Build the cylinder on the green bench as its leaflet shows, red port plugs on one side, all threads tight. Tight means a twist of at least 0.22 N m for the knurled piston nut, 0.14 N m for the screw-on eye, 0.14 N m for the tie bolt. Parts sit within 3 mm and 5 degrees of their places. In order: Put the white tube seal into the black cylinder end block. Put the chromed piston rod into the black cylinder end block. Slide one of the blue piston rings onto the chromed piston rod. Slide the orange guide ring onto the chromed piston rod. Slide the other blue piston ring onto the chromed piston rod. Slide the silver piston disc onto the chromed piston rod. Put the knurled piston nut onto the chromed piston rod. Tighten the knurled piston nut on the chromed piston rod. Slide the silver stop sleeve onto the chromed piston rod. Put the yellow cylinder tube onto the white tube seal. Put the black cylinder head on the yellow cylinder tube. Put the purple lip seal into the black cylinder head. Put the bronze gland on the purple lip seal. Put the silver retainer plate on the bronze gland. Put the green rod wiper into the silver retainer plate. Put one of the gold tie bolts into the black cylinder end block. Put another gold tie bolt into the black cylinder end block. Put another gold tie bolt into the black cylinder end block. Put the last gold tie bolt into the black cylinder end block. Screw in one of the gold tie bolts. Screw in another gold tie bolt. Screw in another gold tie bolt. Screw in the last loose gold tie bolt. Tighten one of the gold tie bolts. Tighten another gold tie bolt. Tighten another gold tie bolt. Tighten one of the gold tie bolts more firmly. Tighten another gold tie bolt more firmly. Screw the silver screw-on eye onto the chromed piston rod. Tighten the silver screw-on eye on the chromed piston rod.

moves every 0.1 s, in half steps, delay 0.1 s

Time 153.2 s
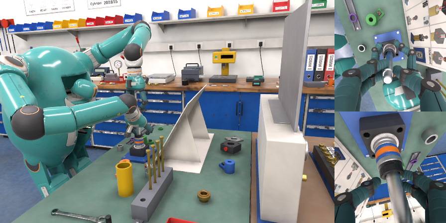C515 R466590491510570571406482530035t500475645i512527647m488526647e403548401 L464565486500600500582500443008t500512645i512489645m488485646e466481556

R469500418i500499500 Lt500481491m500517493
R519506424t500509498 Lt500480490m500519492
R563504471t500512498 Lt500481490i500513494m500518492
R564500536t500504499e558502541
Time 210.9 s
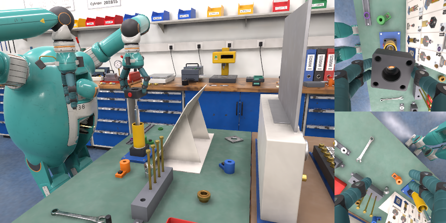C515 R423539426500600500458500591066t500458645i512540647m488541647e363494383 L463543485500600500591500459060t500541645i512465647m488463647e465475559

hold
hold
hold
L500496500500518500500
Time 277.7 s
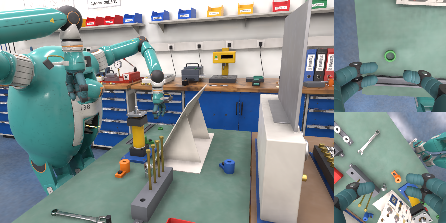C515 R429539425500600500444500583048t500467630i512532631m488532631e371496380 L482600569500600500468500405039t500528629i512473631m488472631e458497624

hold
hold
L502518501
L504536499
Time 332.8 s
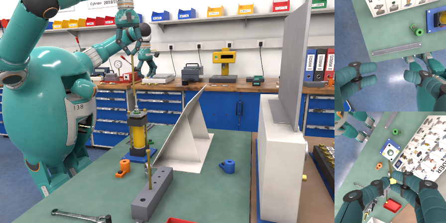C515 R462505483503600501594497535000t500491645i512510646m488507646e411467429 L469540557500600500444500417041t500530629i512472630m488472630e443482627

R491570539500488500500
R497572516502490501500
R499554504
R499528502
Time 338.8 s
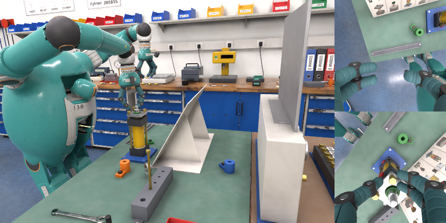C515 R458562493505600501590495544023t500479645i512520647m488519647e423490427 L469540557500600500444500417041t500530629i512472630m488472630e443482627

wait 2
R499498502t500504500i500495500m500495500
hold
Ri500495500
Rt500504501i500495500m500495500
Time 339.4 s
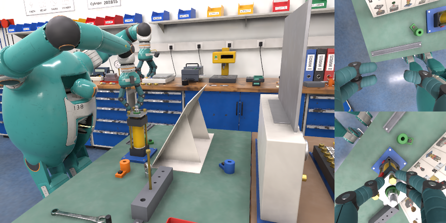C515 R458562493505600501590495544017t500482645i512516647m488516646e423490427 L469540557500600500444500417041t500530629i512472630m488472630e443482627

Rt500504501i500495500m500495500
Rt500504500i500495500m500495500
Rt500506500i500494500m500495500
Rt500506500i500494500m500495500
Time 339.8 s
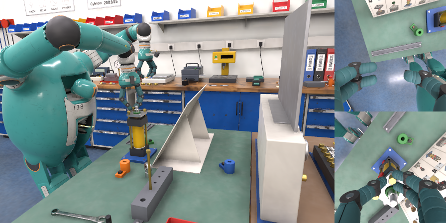C515 R458562493505600501590495544008t500486646i512511647m488511647e423490427 L469540557500600500444500417041t500530629i512472630m488472630e443482627

R500500500t500505500i500500499m500495500
Rt500500499i500501499m500494499
Rt500504498i500495498m500497499
Rt500508496i500491497m500495497
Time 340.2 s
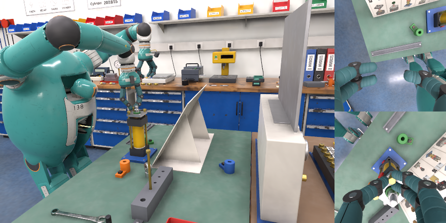C515 R458562493505600500590495544004t500489646i512511647m488508647e423490427 L469540557500600500444500417041t500530629i512472630m488472630e443482627

Rt500510496i500491497
Rm500495497
R500500500i500493498
hold
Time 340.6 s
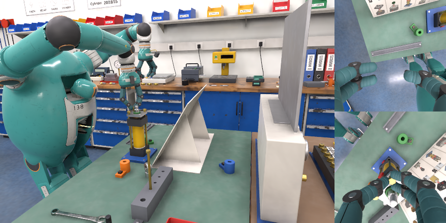C515 R458562493505600500590495544001t500490645i512509647m488508646e423490427 L469540557500600500444500417041t500530629i512472630m488472630e443482627

R503502499m500494498
Ri500492497
R501502498
Rt500510496i500491497
R501502496t500511495i500491496m500493497
hold
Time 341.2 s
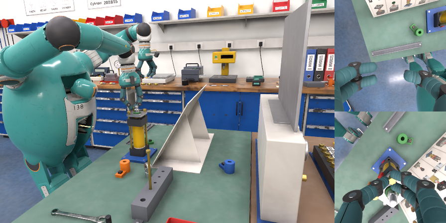C515 R459562493505600501590495544001t500490645i512508647m488508646e423490427 L469540557500600500444500417041t500530629i512472630m488472630e443482627

hold
R501498498
hold
hold
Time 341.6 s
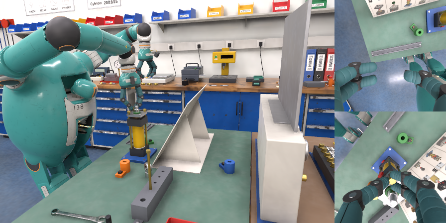C515 R459562493505600501590495544000t500490645i512508647m488508646e423490426 L469540557500600500444500417041t500530629i512472630m488472630e443482627

R503500499
hold
R501500498
hold
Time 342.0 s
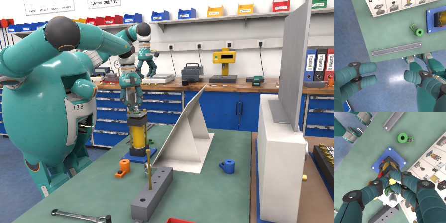C515 R459562493505600501590495544000t500490645i512508647m488508646e423490426 L469540557500600500444500417041t500530629i512472630m488472630e443482627

hold
R500498500
hold
R499496502
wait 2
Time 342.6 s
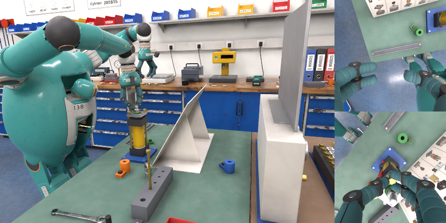C515 R459562493505600501590495544000t500490645i512508647m488508646e423490426 L469540557500600500444500417041t500530629i512472630m488472630e443482627

hold
hold
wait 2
R498504499
R500506500
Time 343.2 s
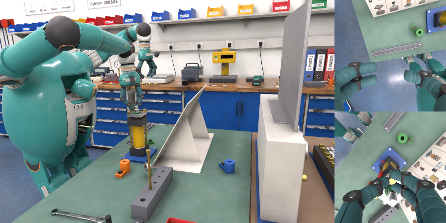C515 R459561493505600501590495544000t500490645i512508647m488508646e423490426 L469540557500600500444500417041t500530629i512472630m488472630e443482627

R500506500
R500504500
hold
hold
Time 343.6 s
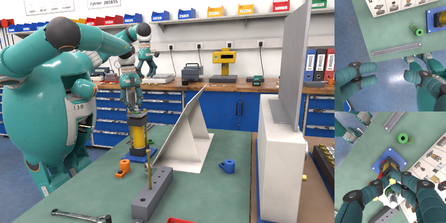C515 R459563493505600501590495544000t500490645i512508647m488508646e423491426 L469540557500600500444500417041t500530629i512472630m488472630e443482627

Rt500508497i500493498m500494498
Rt500503499i500498499m500498499
Rt500499500i500501500m500501500
Rt500498500i500502500m500502500
Rt500497500i500503500m500503500
Rt500496500i500504500m500504500
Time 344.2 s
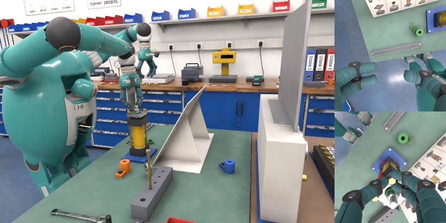C515 R459563493505600501590495544005t500488646i512510647m488510647e423491427 L469540557500600500444500417041t500530629i512472630m488472630e443482627

Rt500491499i500511499m500511499
Rt500492500i500512499m500511500
Ri500508499m500507500
Ri500502500
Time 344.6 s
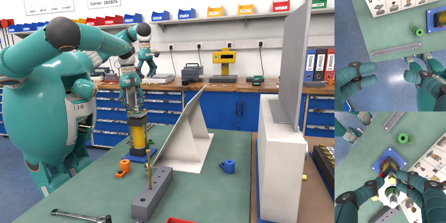C515 R459563493505600500590495544022t500480645i512520646m488519646e423491426 L469540557500600500444500417041t500530629i512472630m488472630e443482627

hold
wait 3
R501486498
R501468498500496500500
R504454495500484500500
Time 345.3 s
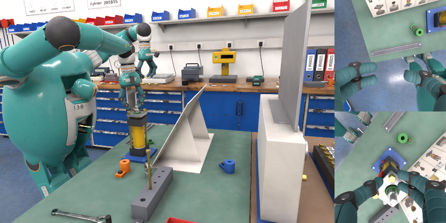C515 R459561493505600501590495544024t500479646i512520646m488520646e423490426 L469540557500600500444500417041t500530629i512472630m488472630e443482627

R508454488500472500500
R529470463500458500500
R552488435498446499500
R562498422498440499500e489520469
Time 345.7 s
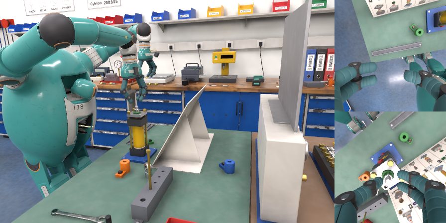C515 R463553487505600502575495565024t500479646i512520646m488520646e421488424 L468540557500600500444500417041t500530629i512472630m488472630e443482627

R562498418498438499500
R550500414498436499500
R539502405498434499500
R526502399496434499500
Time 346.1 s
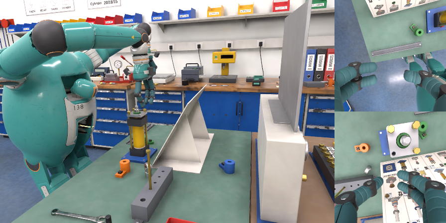C515 R475552468504600503537495593024t500479646i512520646m488520646e418493416 L469540557500600500444500417041t500530629i512472630m488472630e443482627

R515502395496436499500
R509502393497438501500e471508463
R509502393497438501500
R509500393496436501500
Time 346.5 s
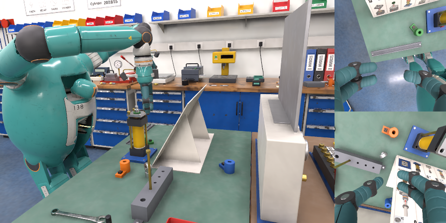C515 R478553447503600503495497600024t500479646i512520646m488520646e413497408 L469540557500600500444500417041t500530629i512472630m488472630e443482627

R510502391496436501500
R510500391496438501500
R507502393497438501500e487506487
R507504399497438501500e492504491
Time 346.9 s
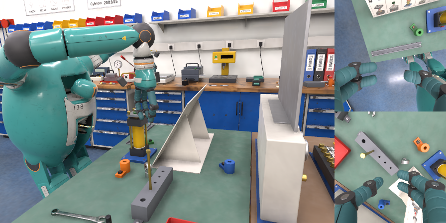C515 R480553420500600502445499584024t500479646i512520646m488520646e408500402 L469540557500600500444500417041t500530629i512472630m488472630e443482627

R508510408496442501500e499510496
R507528441496460499500e501518498
R506536477498478499500e499518497
R502526494498490499500e501512498
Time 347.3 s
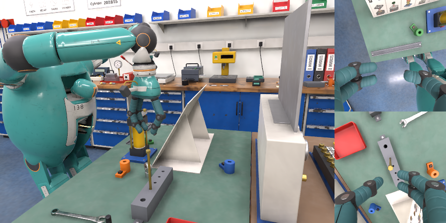C515 R482557404500600500419500559024t500479646i512520646m488520646e408503401 L469539557500600500444500417041t500530629i512472630m488472630e443482627

hold
hold
R500500500500500500500
hold
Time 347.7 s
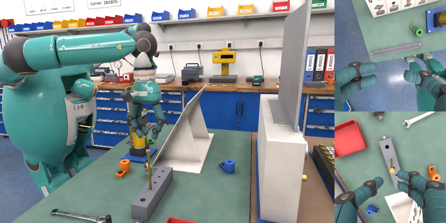C515 R482559403500600500418500557024t500479646i512520646m488520646e408504401 L469540557500600500444500417041t500530629i512472630m488472630e443482627

R500504500
R498518499
R497532497
R497538497
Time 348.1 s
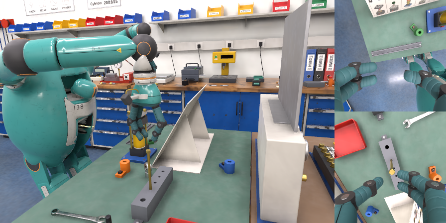C515 R482562403500600500418500557024t500479646i512520646m488520646e407505401 L469540557500600500444500417041t500530629i512472630m488472630e443482627

R499536497
R501530498
R500524500
R500516500
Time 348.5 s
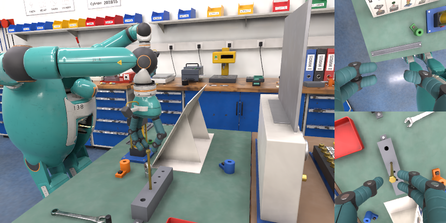C515 R482569403500600500418500557024t500479646i512520646m488520646e407509400 L469540557500600500444500417041t500530629i512472630m488472630e443482627

R500512500
hold
hold
hold
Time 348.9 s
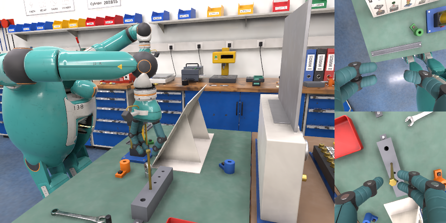C515 R482571403500600500418500557024t500479646i512520646m488520646e407510400 L469540557500600500444500417041t500530629i512472630m488472630e443482627

R499500502t500505500i500496500m500495500
R497500501
Rt500506500i500495500
Rt500506500i500495500m500495500
Rt500505500i500495500m500495500
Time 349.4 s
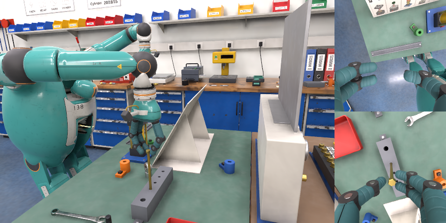C515 R481571403500600500418500557014t500485646i512516646m488516646e407510399 L469540557500600500444500417041t500530629i512472630m488472630e443482627

Rt500505500i500495500
Rt500506500i500495500m500495500
Rt500500499i500495500m500500499
Ri500495500m500500499
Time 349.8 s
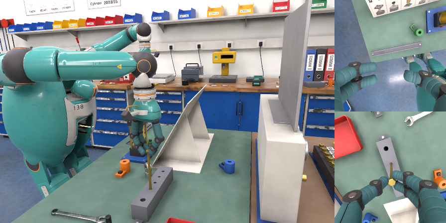C515 R481571403500600500418500557006t500489646i512510647m488513647e407510399 L469540557500600500444500417041t500530629i512472630m488472630e443482627

Rt500499499i500495500m500500499
Rt500503499i500499499m500498499
Rt500508498i500498499m500495499
Rt500510497i500497498m500493498
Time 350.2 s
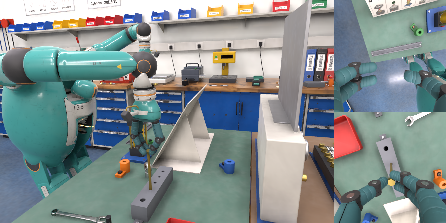C515 R481572403500600500418500557005t500488645i512507647m488513646e407510399 L469540557500600500444500417041t500530629i512472630m488472630e443482627

Rt500508497i500496498
Ri500495497m500492497
Ri500495498
hold
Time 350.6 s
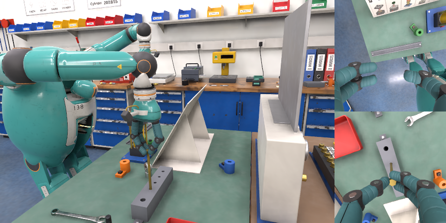C515 R481572403500600500418500557002t500491645i512506645m488513647e407510399 L469540557500600500444500417041t500530629i512472630m488472630e443482627

Ri500498499
R500494500
R500486500
R500478500
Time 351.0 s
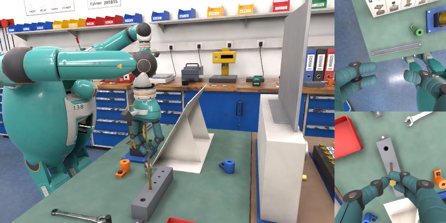C515 R481571403500600500418500557002t500491645i512505645m488513647e407510399 L469540557500600500444500417041t500530629i512472630m488472630e443482627

R498474499
R500468500t500507497i500499500m500491497
R499462502500498500500t500508497i500498500m500490497
R500460506t500509496m500489496e501474504
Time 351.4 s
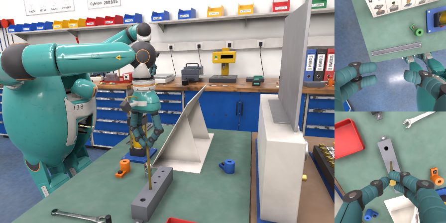C515 R481564403500600500418500557002t500491645i512505645m488513647e407508399 L469540557500600500444500417041t500530629i512472630m488472630e443482627

R498460512500496500500i500497499
R495458528500490500500t500510496m500488496
R491458545501486503500i500497499m500488495
R489452564501482503500t500509496
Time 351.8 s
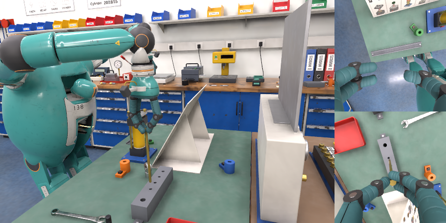C515 R480555408500600500415500552000t500491645i512505645m488513647e406503400 L469540557500600500444500417041t500530629i512472630m488472630e443482627

R490444579499476502500
R489440581499474502500
R488442578501476503500e510466520
R487440576501476503500e509466522
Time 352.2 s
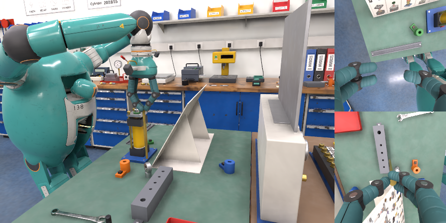C515 R478543424498600500407499536000t500492645i512504645m488513647e408497403 L469540557500600500444500417041t500530629i512472630m488472630e443482627

R485440575501474503500e511468525
R484438577501474503500
R484440579499474502500
R483444581500474500500
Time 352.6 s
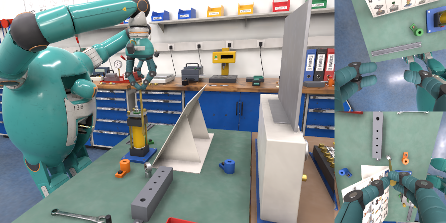C515 R474530441497600500402497517000t500492645i512504645m488513647e411490408 L469540557500600500444500417041t500530629i512472630m488472630e443482627

R484450583502476501500i500499500m500487495e514462541
R484464590501476503500e514458547
R483476593501474503500e517470548
R484492592501476503500e523488544
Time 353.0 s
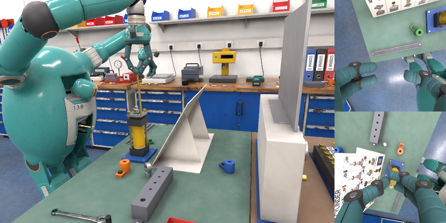C515 R471520460497600499400497498000t500492645i512505646m488513647e414482418 L469540557500600500444500417041t500530629i512472630m488472630e443482627

R484498585501478503500e522492541
R489508564501482503500
R492508542502488501500
R495508520
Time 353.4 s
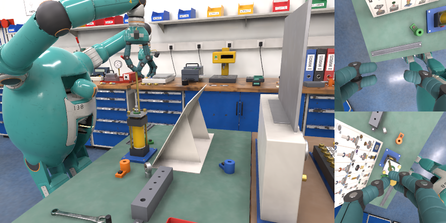C515 R468520476495600499401495484000t500492645i512505646m488513647e419480426 L469540557500600500444500417041t500530629i512472630m488472630e443482627

hold
hold
Rm500486494
hold
